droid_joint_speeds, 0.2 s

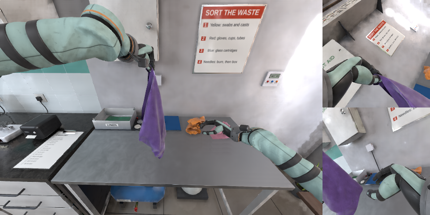R joints 27 60 -18 108 107 -39 54, 506 -190 252, 3 93 -36, 100 -1 6, 26, tips 13 21 104, 18 60 105, 4 60 105. L joints 120 63 -77 106 83 -67 79, 520 48 524, 55 -16 -82, -74 36 -57, 0, tips 12 -37 105, 17 -44 106, 3 -40 106. Torso joints 332. Base. Head 1 27. Camera 108 0 598, 87 2 -50, 2 -100 0

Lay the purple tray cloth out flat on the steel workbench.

[-0.02, 0.00, 0.01, 0.01, 0.01, 0.00, -0.01, 0.67, -0.003, -0.030, 0.008, 0.000, 0.015, 0.005, 0.000, 0.005, 0.005, 0.01, -0.01, 0.00, 0.00, 0.00, -0.01, 0.01, 1.00, 0.000, 0.000, 0.000, 0.000, 0.000, 0.000, 0.000, 0.000, 0.000, 0.000, 0.000, 0.000, 0.00, 0.00, 0.00]
